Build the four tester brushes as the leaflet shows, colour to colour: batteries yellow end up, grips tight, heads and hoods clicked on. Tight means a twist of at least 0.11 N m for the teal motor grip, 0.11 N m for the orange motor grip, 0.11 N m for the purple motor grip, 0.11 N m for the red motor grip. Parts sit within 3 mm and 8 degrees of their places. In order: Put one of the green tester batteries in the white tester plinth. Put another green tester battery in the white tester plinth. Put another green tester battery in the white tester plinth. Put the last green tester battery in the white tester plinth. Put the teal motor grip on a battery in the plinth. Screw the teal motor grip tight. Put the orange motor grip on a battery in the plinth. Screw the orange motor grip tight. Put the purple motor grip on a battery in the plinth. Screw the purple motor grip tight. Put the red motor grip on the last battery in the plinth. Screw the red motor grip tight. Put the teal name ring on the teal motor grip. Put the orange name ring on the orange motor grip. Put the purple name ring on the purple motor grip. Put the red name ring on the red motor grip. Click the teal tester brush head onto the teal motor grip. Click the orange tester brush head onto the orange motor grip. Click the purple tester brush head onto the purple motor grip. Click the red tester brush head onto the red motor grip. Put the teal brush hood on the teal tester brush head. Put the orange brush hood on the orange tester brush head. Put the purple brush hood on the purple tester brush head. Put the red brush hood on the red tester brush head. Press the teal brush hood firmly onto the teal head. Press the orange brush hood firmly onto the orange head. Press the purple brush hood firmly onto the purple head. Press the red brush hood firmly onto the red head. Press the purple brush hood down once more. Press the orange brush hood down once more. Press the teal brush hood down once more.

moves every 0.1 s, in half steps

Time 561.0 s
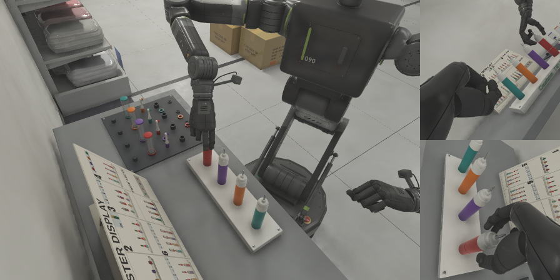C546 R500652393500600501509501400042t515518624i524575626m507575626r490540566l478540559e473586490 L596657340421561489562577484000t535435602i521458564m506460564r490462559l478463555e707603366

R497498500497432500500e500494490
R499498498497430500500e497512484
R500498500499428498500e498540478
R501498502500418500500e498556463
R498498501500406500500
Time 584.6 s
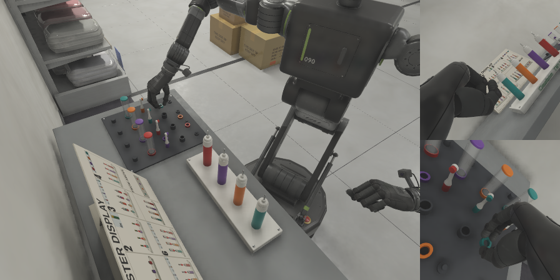C546 R449675469499600499416498445013t515531625i524557625m506560625r490542558l478541553e501590545 L596657341422561489562577484000t535435602i521458564m506460564r490462559l478463555e707603365

R502480499
R500468500
R499458498
R497448497
R498438494
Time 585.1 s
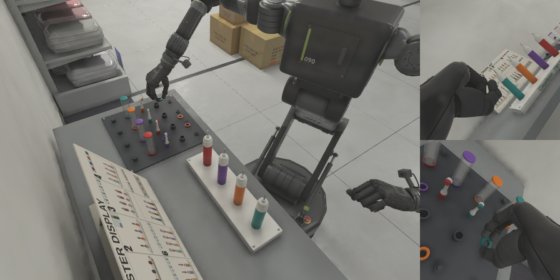C546 R449665469499600499416498445013t515531625i524557625m506560625r490542558l478541553e504589548 L596657341421561489562577484000t535435602i521458564m506460564r490462559l478463555e707603365

R502426490
R510418481
R522418464
R531424446
R538430433
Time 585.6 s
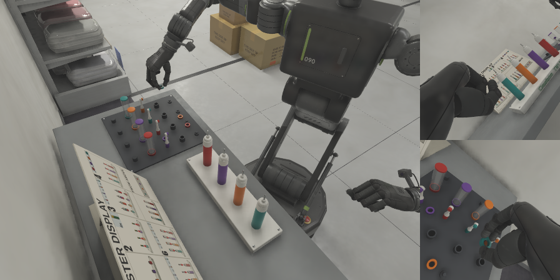C546 R455645460499600499416498445013t515531625i524557625m506560625r490542558l478541553e505587548 L596657341421561489562577484000t535435602i521458564m506460564r490462559l478463555e706603365

R540436426
R545444425
R548454422500498500500
R554466417500490500500
R554480415500484500500
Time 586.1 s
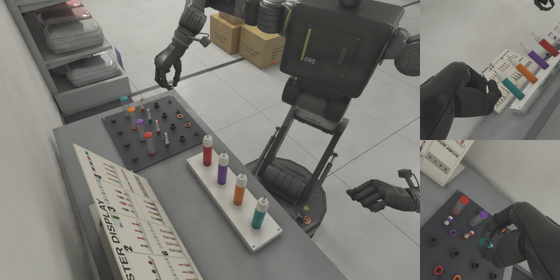C546 R468633440498600499419498442013t515531625i524557625m506560625r490542558l478541553e493588536 L596657341422561489562577484000t535435602i521458564m506460564r490462559l478463555e706603365

R556490410502480499500
R556498408502480499500
R556500408500480500500
R556500410500478500500e455496407
R556498410499478498500
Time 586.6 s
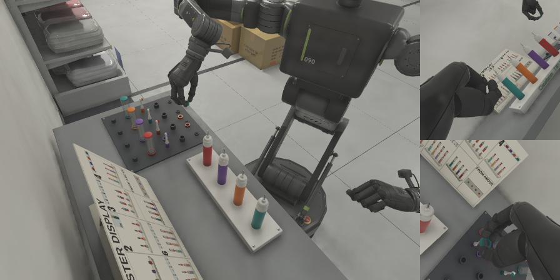C546 R483632416499600499431499427013t515531625i524557625m506560625r490542558l478541553e479588513 L596657340422561489562577484000t535435602i521458564m506460564r490462559l478463555e707602365

R556496413499480498500
R560498412500480500500
R560500409498480501500
R558500409498480501500e489496395
R554498412499480498500e498492399
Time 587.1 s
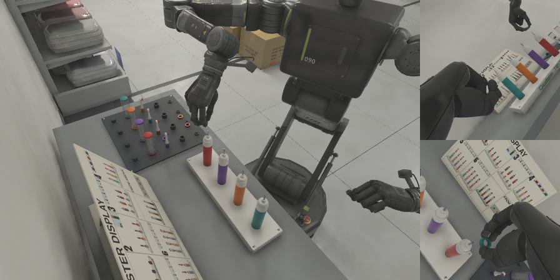C546 R499632393499600499445498416013t515531625i524557625m506560625r490542558l478541553e473588486 L596657340422561489562577484000t535435602i521458564m506460564r490462559l478463555e706602365

R556496413499480498500
R559498414500480500500
R557498412498478501500
R556500413497480500500
R554500415499480498500e526496412
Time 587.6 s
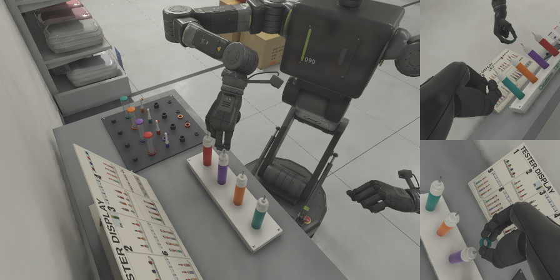C546 R514632369500600499462499408013t515531625i524557625m506560625r490542558l478541553e476588460 L596657340422561489562577485000t535435602i521458564m506460564r490462559l478463555e707602365

R556496413500480500500
R554494415498480501500
R554494415497480500500
R551498423497482500500
R546500429497484500500e542498437
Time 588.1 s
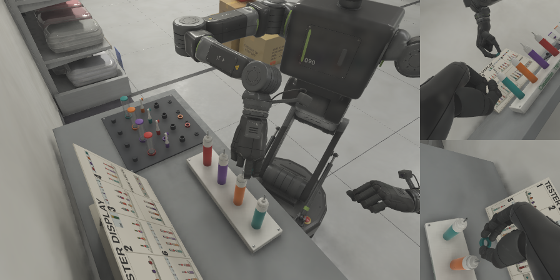C546 R529632347500600499479499402013t515531624i524557625m506560625r490542558l478541553e486588438 L596657340422561489562577485000t535435602i521458564m506460564r490462559l478463555e707602365

R540500439499484498500t499508498i499497499r500501499
R535500448499486498500
R527512463498490501500
R518520478498494501500
R508522491
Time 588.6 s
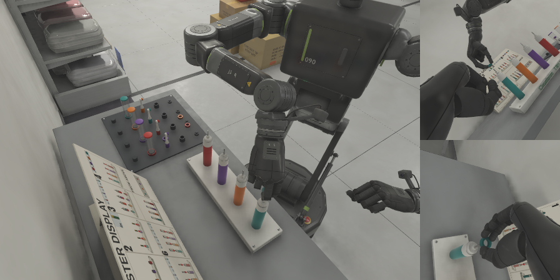C546 R537635336500600499488499401013t514531624i524557625m506560625r490543557l478541552e495589427 L596657340422561489562577485000t535435602i521458564m506460564r490462559l478463555e706603365

R502518499
R500510503
hold
R498498504
hold
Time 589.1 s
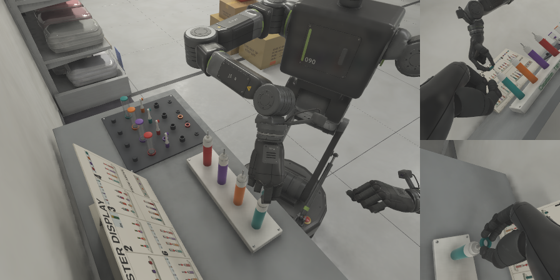C546 R537637336500600499488499401013t514531624i524557625m506560625r490543557l478541552e495591427 L596657340422561489562577485000t535435602i521458564m506460564r490462559l478463555e706603365

Rt501508498
R500500503502500499500
R498502504503500497500
R498504504505500496500
R498504504506500495500
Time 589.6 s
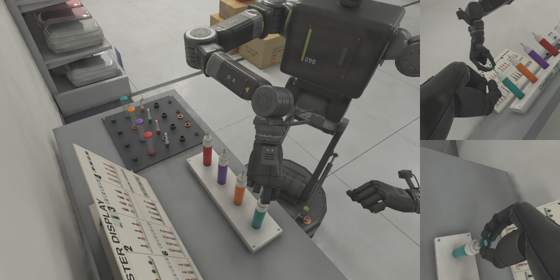C546 R536638336502600501488502401013t514531624i524557625m506560625r490543557l478541552e495591427 L596657340422561489562577485000t535435602i521458564m506460564r490462559l478463555e706603365

R500506503
R500508503503500497500
R498510504
R498510504
R498510504
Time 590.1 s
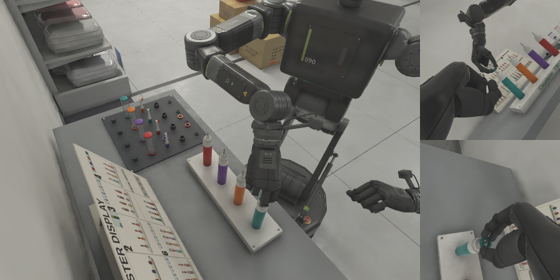C546 R536641336503600504488504401013t514531624i524557625m506560625r490543557l478541552e495593427 L596657340422561489562577485000t535435602i521458564m506460564r490462559l478463555e706603365

R500508503
R498506501
hold
R500500503
hold
hold
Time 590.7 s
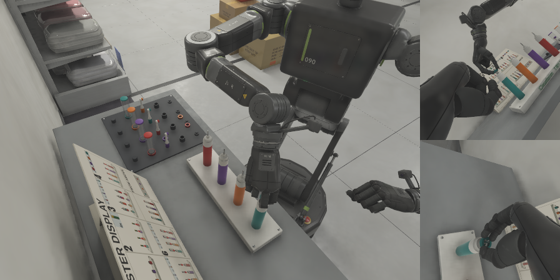C546 R536642336503600503488504401013t514531624i524557625m506560625r490543557l478541552e495594427 L596657340422561489562577485000t535435602i521458564m506460564r490462559l478463555e706603365

Rt502508498
hold
hold
R498498504
R499496506
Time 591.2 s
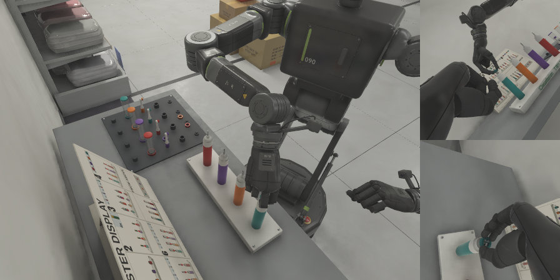C546 R536643336503600504488504401013t515531624i524558625m506560625r490543557l478541552e495594427 L596657340422561489562577485000t535435602i521458564m506460564r490462559l478463555e706603365

R499496506
hold
R500498503
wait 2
R500500503
R501502502
hold
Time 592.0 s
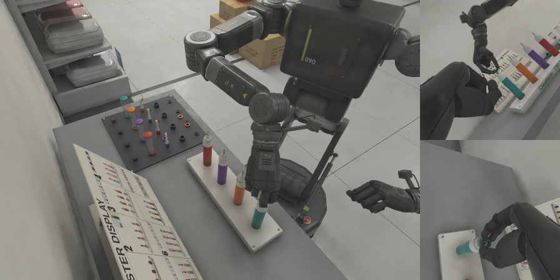C546 R537643337503600504488504401013t515531624i524558625m506560625r490543557l478541552e495594427 L596657340422561489562577485000t535435602i521458564m506460564r490462559l478463555e706603365

R500500500
hold
hold
hold
R500500503t500508498
R500502503
